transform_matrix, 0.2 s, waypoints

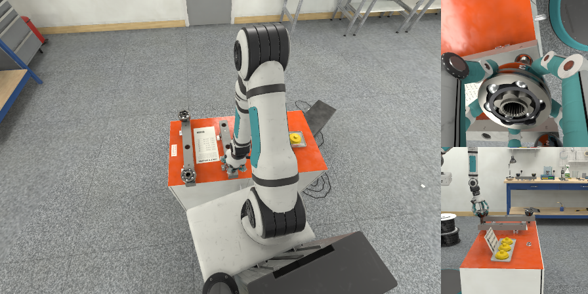R 398 -59 179, 20 -3 -98, -14 99 -6, 74, tips 0 -44 146, 43 -14 146, 27 38 147, -26 36 147, -43 -13 146. Base. Camera 8 162 1062, 49 -18 -85, -35 -94 0
matrix: -0.971 -0.136 0.198 0.398 -0.144 0.989 -0.031 -0.059 -0.192 -0.058 -0.980 0.179; gripper: 0.074; thumb: 0.000 -0.044 0.146; index: 0.043 -0.014 0.146; middle: 0.027 0.038 0.147; ring: -0.026 0.036 0.147; little: -0.043 -0.013 0.146
base: 0.000 0.000 0.000

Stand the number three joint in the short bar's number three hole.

matrix: -0.970 -0.135 0.200 0.398 -0.144 0.989 -0.031 -0.059 -0.194 -0.059 -0.979 0.165; gripper: 0.059; thumb: 0.000 -0.017 0.135; index: 0.005 0.005 0.126; middle: 0.001 0.002 0.127; ring: -0.002 0.000 0.126; little: -0.004 0.000 0.127
